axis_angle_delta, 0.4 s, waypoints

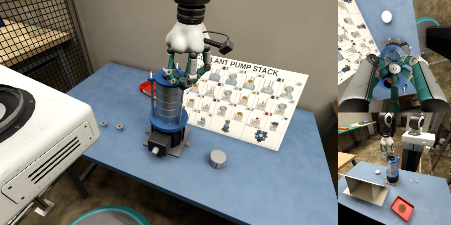R 437 -141 314, 0 0 -100, -40 91 0, 33, tips 0 -25 147, 23 -7 147, 14 20 146, -14 19 146, -23 -8 146. Base. Camera 34 -304 584, 66 33 -68, 48 -88 3

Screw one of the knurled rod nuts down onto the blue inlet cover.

position: 0.0 0.0 -0.3; rotation: 0.00 0.01 1.00 31.7; gripper: 3.2; thumb: 0.0 0.1 0.0; index: 0.0 0.0 0.0; middle: 0.0 0.0 0.0; ring: 0.0 0.0 0.0; little: 0.0 0.1 0.0
base: 0.0 0.0 0.0
